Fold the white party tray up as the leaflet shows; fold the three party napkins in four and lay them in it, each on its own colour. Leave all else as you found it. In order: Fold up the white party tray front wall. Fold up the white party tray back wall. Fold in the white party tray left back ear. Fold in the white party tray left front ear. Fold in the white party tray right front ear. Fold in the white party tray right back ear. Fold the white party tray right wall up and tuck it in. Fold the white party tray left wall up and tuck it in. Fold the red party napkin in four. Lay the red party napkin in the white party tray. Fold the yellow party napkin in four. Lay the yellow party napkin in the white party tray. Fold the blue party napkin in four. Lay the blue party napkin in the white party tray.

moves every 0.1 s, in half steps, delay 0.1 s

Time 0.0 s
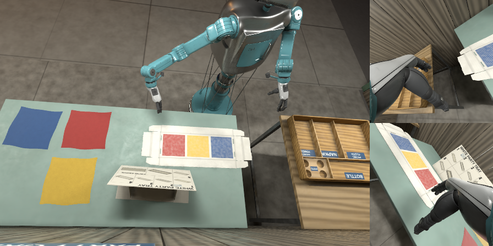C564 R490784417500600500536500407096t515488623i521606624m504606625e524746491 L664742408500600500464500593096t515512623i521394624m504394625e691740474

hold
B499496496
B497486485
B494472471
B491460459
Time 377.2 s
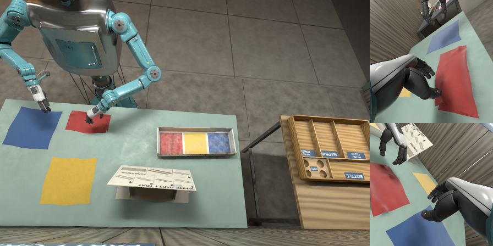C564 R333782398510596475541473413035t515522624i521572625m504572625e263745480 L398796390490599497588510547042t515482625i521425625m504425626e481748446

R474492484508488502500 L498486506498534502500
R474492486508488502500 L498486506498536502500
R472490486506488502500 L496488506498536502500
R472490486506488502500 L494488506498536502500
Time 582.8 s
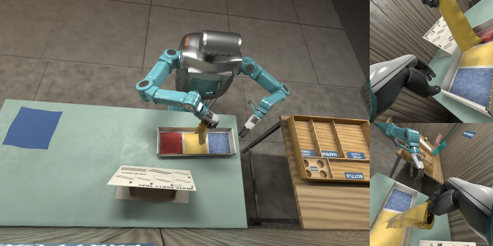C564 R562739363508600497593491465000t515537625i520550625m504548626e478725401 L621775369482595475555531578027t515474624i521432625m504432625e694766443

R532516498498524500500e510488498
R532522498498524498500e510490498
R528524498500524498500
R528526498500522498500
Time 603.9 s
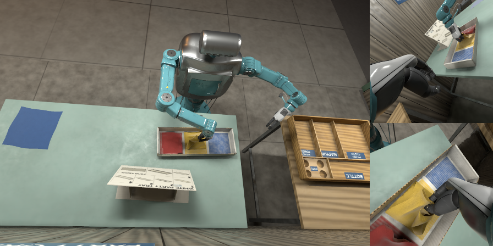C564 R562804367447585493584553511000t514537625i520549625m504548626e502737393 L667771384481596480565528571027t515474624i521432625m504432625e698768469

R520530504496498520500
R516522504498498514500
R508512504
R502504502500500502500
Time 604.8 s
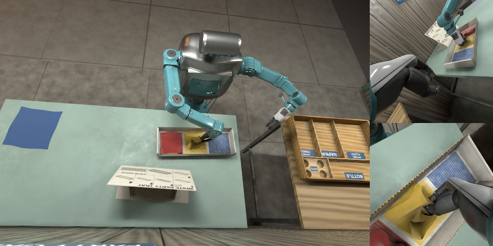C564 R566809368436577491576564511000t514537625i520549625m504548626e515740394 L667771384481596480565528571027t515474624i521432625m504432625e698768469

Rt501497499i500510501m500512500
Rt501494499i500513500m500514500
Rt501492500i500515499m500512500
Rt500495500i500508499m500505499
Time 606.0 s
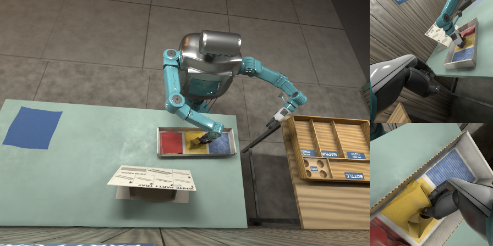C564 R565809365436577491576564511017t515531624i521563625m504563626e515740394 L667771384481596480565528571027t515474624i521432625m504432625e698768469

R502500476
R502500478500502500500e514514504
R504500478e514518504
R504502476498502500500e518516504
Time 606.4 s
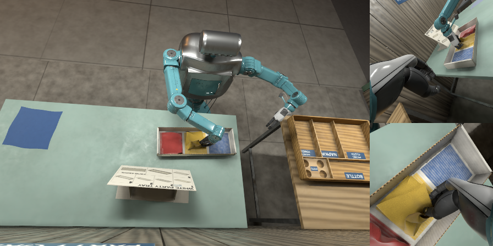C564 R566809361436577492576564510017t515531624i521563625m504563626e518742394 L667771384481596480565528571027t515474624i521432625m504432625e698768469

R504502476498504500500e520514504
R504500476500504500500e522510506
R504500480e522512504
R506500484500502500500e518510504
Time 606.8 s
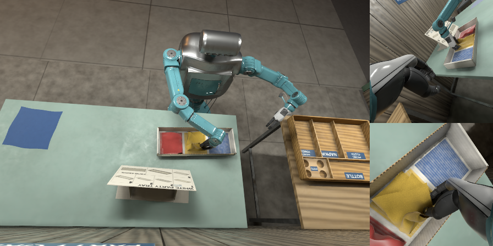C564 R566810356436577494576564508017t515531624i521563625m504563626e522745395 L667771384481596480565528571027t515474624i521432625m504432625e698768469

R502500490e512506504
Re506502502
R500500500
hold
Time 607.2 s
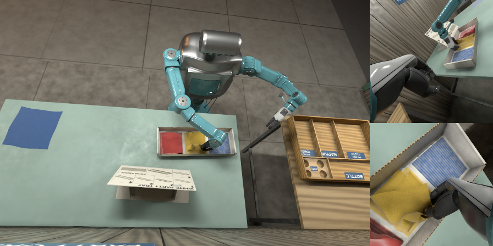C564 R567809354436577494576564507017t515531624i521563625m504563626e525746396 L667771384481596480565528571027t515474624i521432625m504432625e698767469

hold
Rt500501500i500498500m500497499
Rt500504500i500496500m500494499
Ri500496500m500495500
Ri500495500m500496500
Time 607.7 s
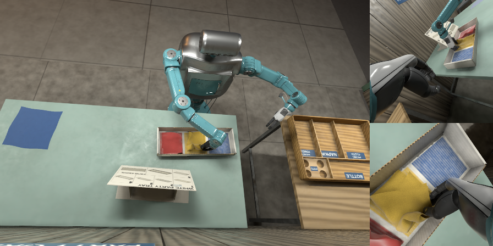C564 R567810354436577494576564507014t515532624i521561625m504560625e525747396 L667771384481596480565528571027t515474624i521432625m504432625e698768469

Rt500503500i500495500m500496500
Rt500503500i500495500m500495500
Rt500503500i500495500
Rt500504500i500495500m500495500
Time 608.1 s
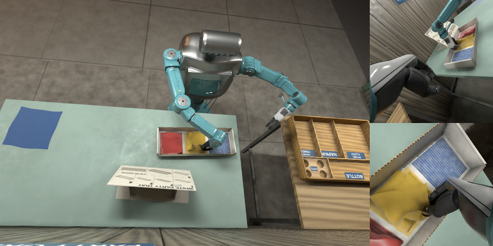C564 R567810354436577494576564507004t516536624i521555625m504555625e525747396 L667771384481596480565528571027t515474624i521432625m504432625e698768469

Ri500495499m500495500
Rt500504500i500494499m500495500
Rt500506500m500496500
Rt500505499i500496499m500498499
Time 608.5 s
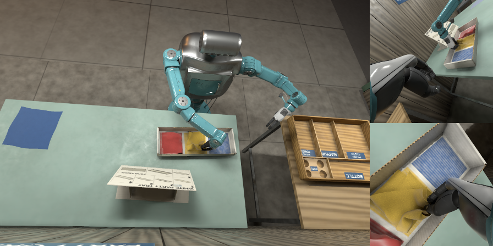C564 R567810354436577494576564507000t515537625i521552626m504550626e525747396 L667771384481596480565528571027t515474624i521432625m504432625e698768469

Rt500510497i499493498m501496498
R498496502t501515495i499490496m501494497
R494488504500498498500i498489496
R490480506
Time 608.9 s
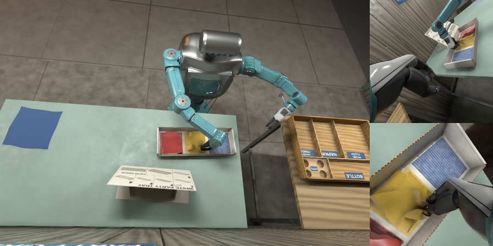C564 R567809354436577494576564507000t515537625i522550626m504549626e525746396 L667771384481596480565528571027t515474624i521432625m504432625e698768469

R490476510500496496500t501516495
R492480516500494496500
R494488522500494498500
R496496528502494498500
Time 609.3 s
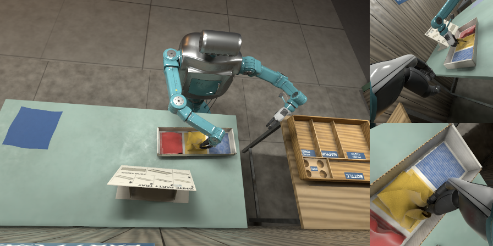C564 R565805356438578492578562509000t515537625i520549625m504548626e518744394 L667771384481596480565528571027t515474624i521432625m504432625e698768469

R498498532502494500500
R498500534500494502500
R500502534
R502508530500496504500
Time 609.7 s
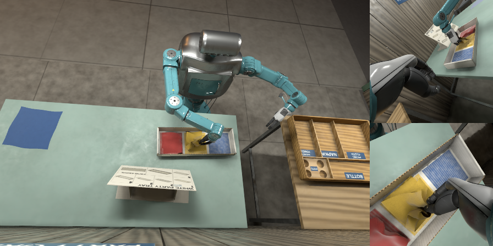C564 R565805363439578489577562513000t515537625i520549625m504548626e513744394 L667771384481596480565528571027t515474624i521432625m504432625e698768469

R508516526500496508500
R510520522500498508500
R508518516500500506500
R504512508500500504500
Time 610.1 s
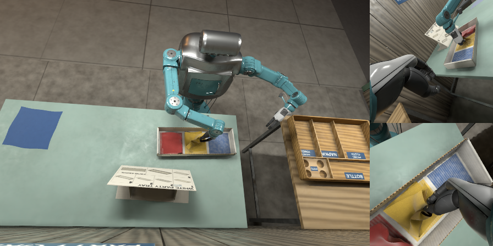C564 R566807368436576487574565514000t515537625i520549625m504548626e514745394 L667771384481596480565528571027t515474624i521432625m504432625e698768469

R502506504
hold
R500500500
hold
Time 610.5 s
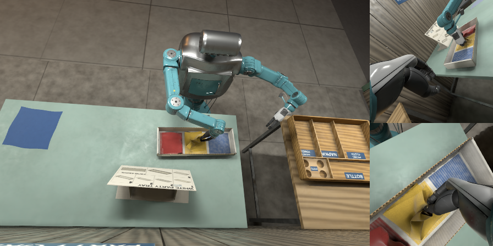C564 R566809369434574487573567514000t515537625i520549625m504548626e515746394 L667771384481596480565528571027t515474624i521432625m504432625e698768469

R502500500
R506502504
R510506506
R512508508
R512506506
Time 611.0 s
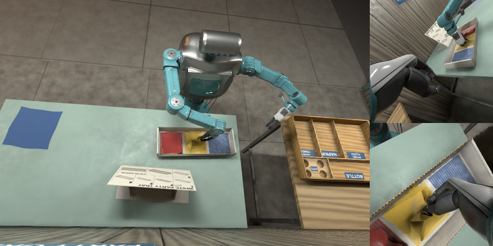C564 R567809370434574487573567514000t515537625i520549625m504548626e516746394 L667771384481596480565528571027t515474624i521432625m504432625e698768469

hold
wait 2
Rt502515495i500492497
Rt501509497i500498499m500501499
Rt501499499i501511502m500510500
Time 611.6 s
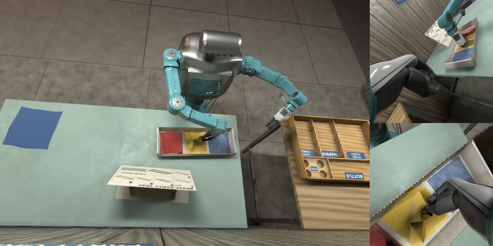C564 R569810371434574487573567514000t515537625i521549625m504548626e518747394 L667771384481596480565528571027t515474624i521432625m504432625e698768469

Rt500493499i500511500m500513499
Rt500492499i500516500m500515500
Rm500509500
Rt500497500i500506499m500504500
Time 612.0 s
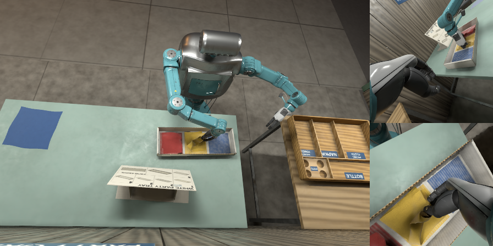C564 R569810371434574487573567514012t515532624i521558626m504560625e518747394 L667771384481596480565528571027t515474624i521432625m504432625e698768469

Ri500501500
R504500500
R512498500e510510502
R522496500500500496500e514512502
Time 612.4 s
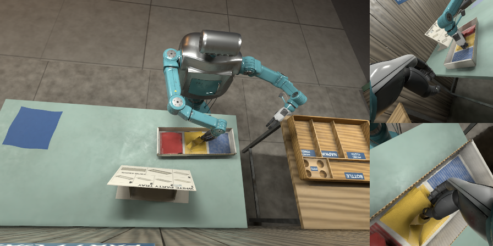C564 R569810371434574487573567514020t515529624i521564625m504564625e518747395 L667771384481596480565528571027t515474624i521432625m504432625e698768469

R528492500500502492500e514506502
R532484500500506488500
R530478498502514482500
R524474496502520478500
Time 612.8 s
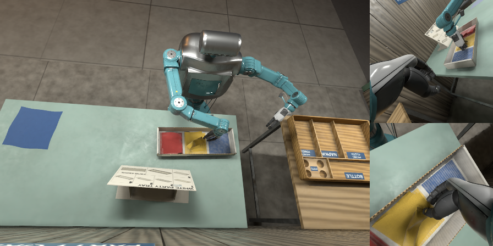C564 R575808371438578489577563513020t515529624i521564625m504564625e521748395 L667771384481596480565528571027t515474624i521432625m504432625e698768469

R518470496502522476500
R514466498502522476500
R508468496500524476500
R502472496498524478500
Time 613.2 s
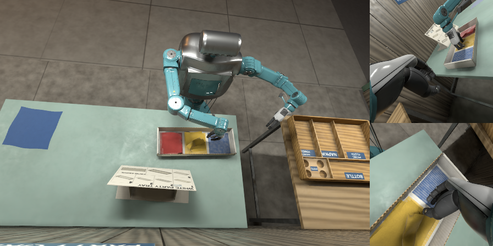C564 R579802371451587498587549501020t515529624i521564625m504564625e516748394 L667771384481596480565528571027t515474624i521432625m504432625e698768469

R498478498496524480500
R496480500496526482500
R496480500494528484500
R496480498494528484500
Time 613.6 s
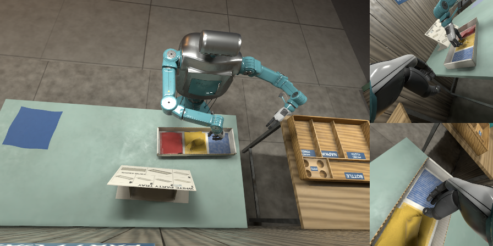C564 R580797370465593504592535484020t515529624i521564625m504564625e507748394 L667771384481596480565528571027t515474624i521432625m504432625e698768469

R494480498494528484500
R492480498494528484500
R490482500492526484500
R490482500492526484500
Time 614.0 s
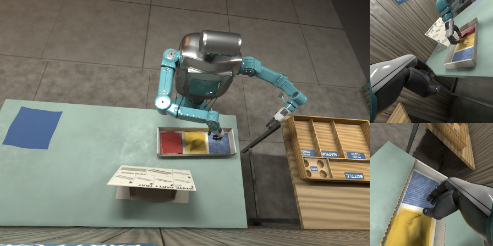C564 R579793370477597505590524463020t515529624i521564625m504564625e499748394 L667771384481596480565528571027t515474624i521432625m504432625e698768469

R486484498494528482500
R484484498494528482500
R480486500494526484500
R482488502494526486500
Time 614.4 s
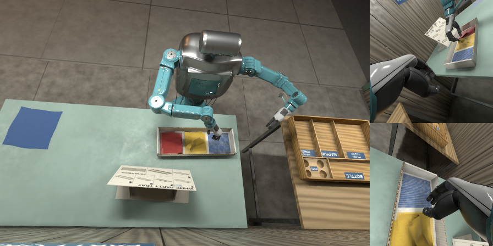C564 R577790370490599503583510445020t515529624i521564625m504564625e491750396 L667771384481596480565528571027t515474624i521432625m504432625e698768469

R484492500494522488500
R486494498496514490500
R492496500
R496500500500502500500
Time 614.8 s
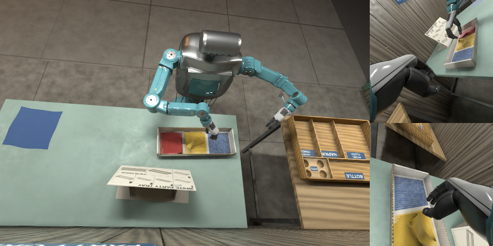C564 R574788370500600500574500433020t515529624i521564625m504564625e485751398 L667771384481596480565528571027t515474624i521432625m504432625e698768469

hold
hold
Ri500501500m500501500
R490504500498502498500t500495500i500505500m500505500
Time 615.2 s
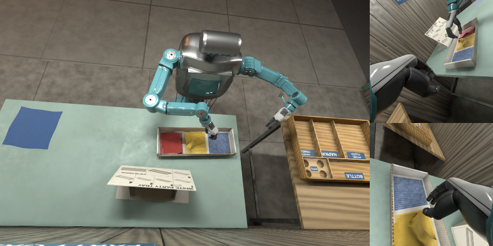C564 R574788370500600500573500432020t515529624i521564625m504564625e484751398 L667771384481596480565528571027t515474624i521432625m504432625e698768469

R478510500496506496500
R466518502494510494500t500496500
R460524502492510492500
R460530500492512492500
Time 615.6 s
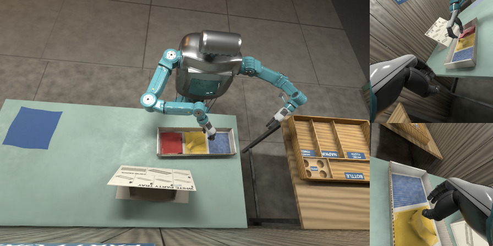C564 R570790370502600497571496429029t515525624i521569625m504569625e480754400 L667771384481596480565528571027t515474624i521432625m504432625e698768469

R462532500492512492500
R470536502492512492500
R474538504492512492500
R482540504492510494500
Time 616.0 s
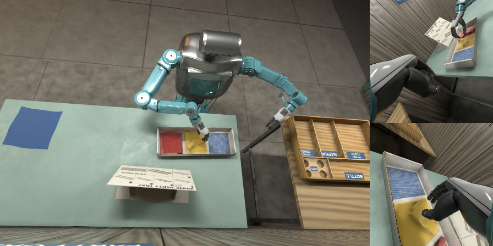C564 R562796370508599491564488424030t515524624i521569625m504569625e471760407 L667771384481596480565528571027t515474624i521432625m504432625e698768469

R486542502492508494500
R492544500492506494500
R494544498494506496500
R498538498496504498500
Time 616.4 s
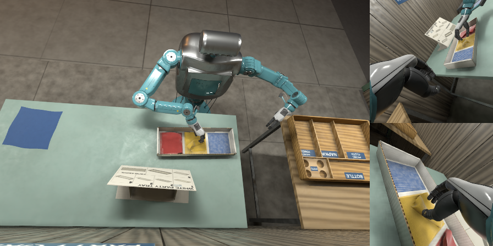C564 R559805370512598485558481421030t515524624i521569625m504569625e467767412 L667771384481596480565528571027t515474624i521432625m504432625e698768469

R500528498496502498500
R500514500
hold
R500500500
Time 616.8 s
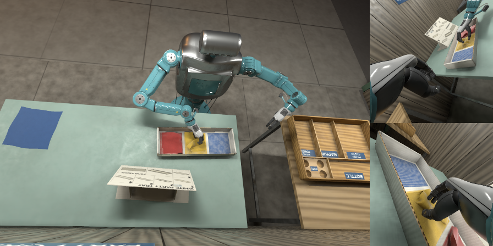C564 R559811369513597482557478421030t515524624i521569625m504569625e467771414 L667771384481596480565528571027t515474624i521432625m504432625e698768469

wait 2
R500502500t500506500i500495500m500496500
R500506498500502500500
Rt500506500i500495500m500496500
Rt500505500i500494500m500495500
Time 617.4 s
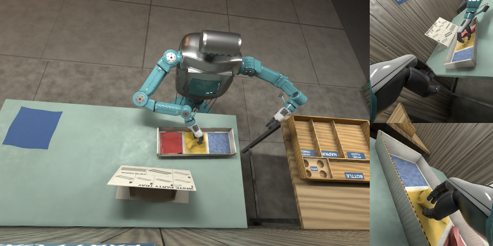C564 R559811369513597482556478420023t515528624i521566626m504567625e467772415 L667771384481596480565528571027t515474624i521432625m504432625e698768469

Rt500504500i500495500
Rt500504500i500494500m500495500
Rt500504500i500494500m500495500
Rt500505500i500494500m500495500
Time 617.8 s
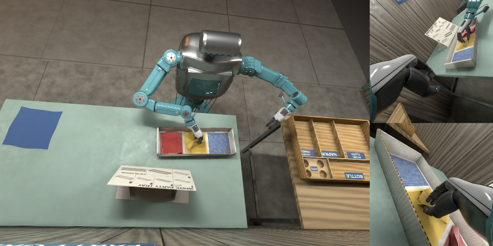C564 R559812369513597482556478420012t515533624i521560626m504562625e467772415 L667771384481596480565528571027t515474624i521432625m504432625e698768469

Rt500505500i500493500m500495500
Rt500505500i500493499m500495500
Rt500505500i500492498m500495500
Rt500506500i500494498m500495500
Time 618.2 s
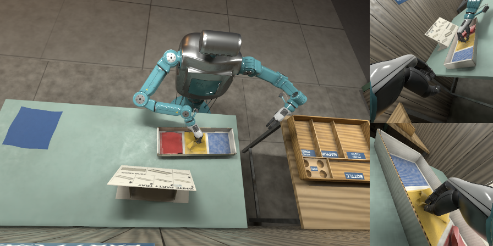C564 R559812369513597482556478420001t515538625i521553626m504556625e467772415 L667771384481596480565528571027t515474624i521432625m504432625e698768469

Rt500508499m500494499
Rt500503498i500498499m500494499
Rt501506498i499497499m500498499
Rt501511497i499494498m500497498
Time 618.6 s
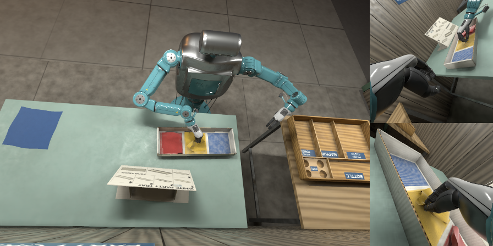C564 R559812369513597482556478420000t515538626i522552626m504552626e467772415 L667771384481596480565528571027t515474624i521432625m504432625e698768469

Rt501514496i499492497
hold
Ri499492497
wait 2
R500494500
R502486498502502502500
R504480496504504502500
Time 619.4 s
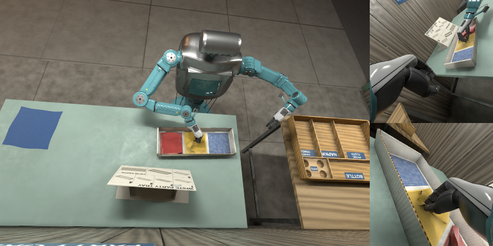C564 R559811369513597482556478420000t515538626i521552626m504552626e467772415 L667771384481596480565528571027t515474624i521432625m504432625e698768469

R504478494506506504500e512480480
R504480488508510504500
R508480484510514506500
R510482480510516506500
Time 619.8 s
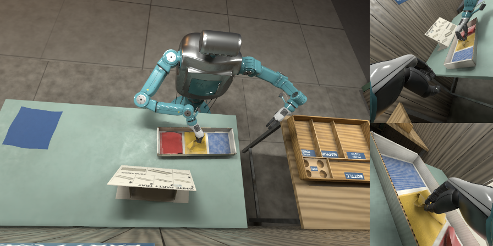C564 R559807368510598485552482417000t515538626i521552626m504552626e470768411 L667771384481596480565528571027t515474624i521432625m504432625e698768469

R510486476512516506500
R508490474512518506500
R508494474512518506500
R508500474510518506500
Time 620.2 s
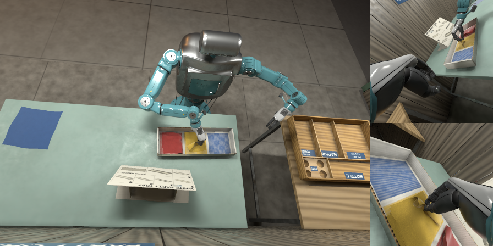C564 R561804363504600493543492410000t515538626i521552626m504552626e477766406 L667771384481596480565528571027t515474624i521432625m504432625e698768469

R508506474512518506500
R508510476512520504500
R508512478510520504500
R506516480508516502500
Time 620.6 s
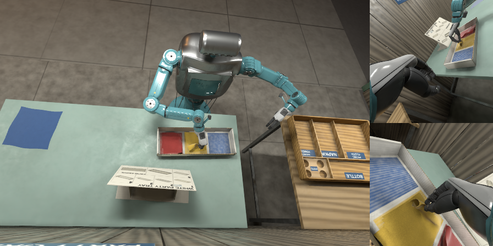C564 R563805358500600501530501405000t514538626i521552626m504552626e485765402 L667771384481596480565528571027t515474624i521432625m504432625e698768469

R506518482506514502500
R504518488504512502500
R504514492502508500500
R500508496500504500500
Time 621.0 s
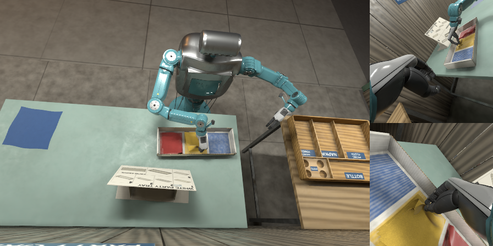C564 R564809355499600507519507402000t514538626i521552626m504552626e490766401 L667771384481596480565528571027t515474624i521432625m504432625e698768469

R500502498
hold
hold
hold
R500504500
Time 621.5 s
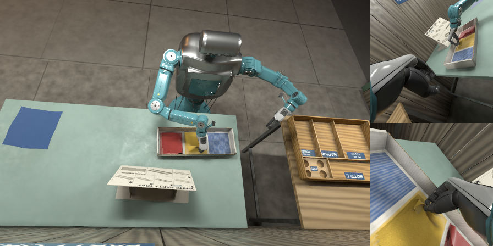C564 R564810354499600507518507402000t514538626i521552626m504552626e491766401 L667771384481596480565528571027t515474624i521432625m504432625e698768469

R500508500
R500512502
R500510502
hold
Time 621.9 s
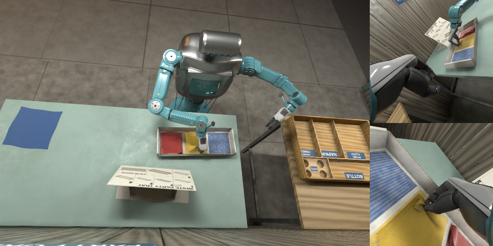C564 R564811355499600507518507402000t514538626i521552626m504552626e491767401 L667771384481596480565528571027t515474624i521432625m504432625e698768469

R498502500
hold
R500502500
hold
Rt501511497i499494498m501498499
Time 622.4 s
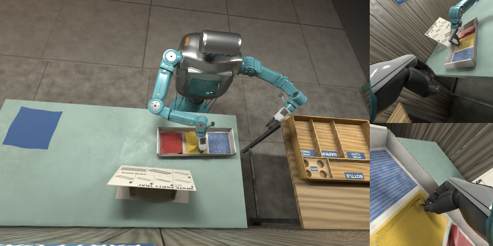C564 R564812355499600507518507402000t514538626i521552626m504552626e491768401 L667771384481596480565528571027t515474624i521432625m504432625e698768469

Rt501505498i500500499m500502499
Rt501497499i500506500m500507500
Rt501494499i500508500m500508500
Rt500493499i500508499m500508500
Ri500504500m500506500
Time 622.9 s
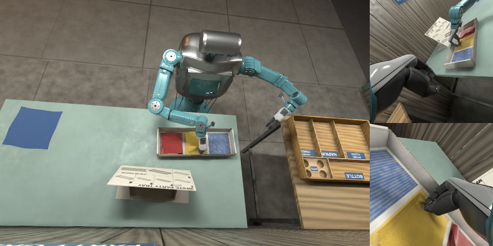C564 R564812355499600507518507402005t515537625i521557626m504557625e491768401 L667771384481596480565528571027t515474624i521432625m504432625e698768469

Rt500498500m500504500
hold
R500494500
R500484502498500500500m501500500
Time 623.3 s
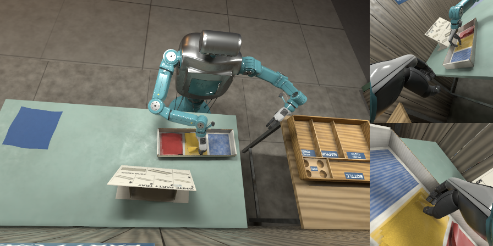C564 R564812355499600507518507402015t515532624i521561626m504563625e491768401 L667771384481596480565528571027t515474624i521432625m504432625e698768469

R500470504496500498500m500498500e494482494
R500458506492498498500
R496452508490494498500
R492452514488490498500
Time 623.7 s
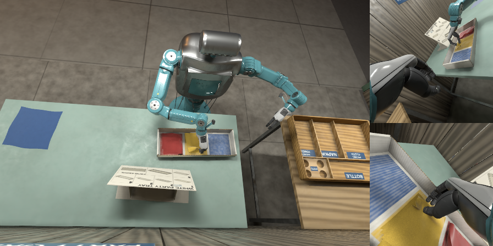C564 R564806355500600503518503402014t515532624i521561626m504562625e490765400 L667771384481596480565528571027t515474624i521432625m504432625e698768469

R488452518486486496500
R484454522486484496500
R480456524486484496500
R478458526486484496500
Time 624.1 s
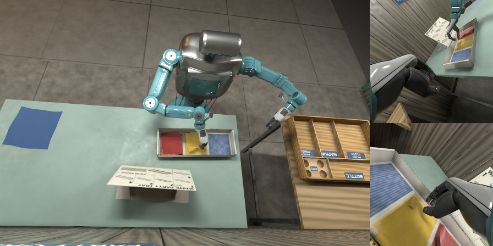C564 R562796359502600494527493404014t515532624i521561626m504561625e483762402 L667771384481596480565528571027t515474624i521432625m504432625e698768469

R478464526488486496500
R480474522492490496500
R486484516494494498500
hold
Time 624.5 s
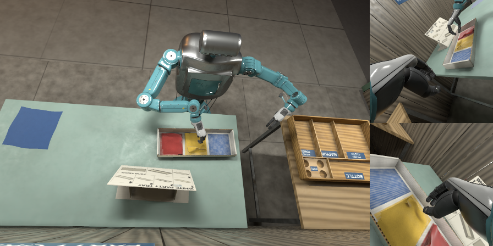C564 R557788363506599485536484408014t515532624i521561626m504561625e474760405 L667771384481596480565528571027t515474624i521432625m504432625e698768469

hold
hold
R500500500 B500498500
B499495500
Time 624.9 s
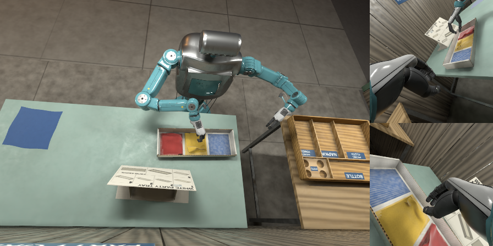C564 R557788364506598484537482409014t515532624i521561626m504561625e473760405 L667771384481596480565528571027t515474624i521432625m504432625e698768469

B498491500
R498500500 B497485500
B496480500
B495475500
